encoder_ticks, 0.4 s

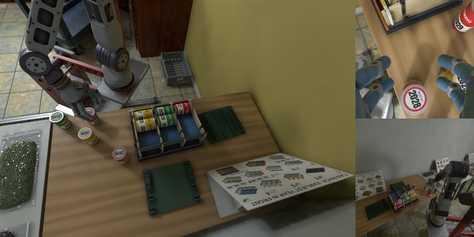R joints 97 -6 138 35 59 -41, 406 -296 927, 49 3 -87, 21 -97 9, 66, tips 18 -41 146, 18 41 146, -18 41 146, -18 -41 146. Torso joints 261. Base. Camera 791 -529 1561, -6 47 -88, 93 34 12
3148,1985,3614,2442,2716,1578,66,18,-41,146,18,41,146,-18,41,146,-18,-41,146,261,0,0,2048

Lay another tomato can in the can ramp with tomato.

3365,2143,3534,2460,2878,1409,66,18,-41,146,18,41,146,-18,41,146,-18,-41,146,261,0,0,2048
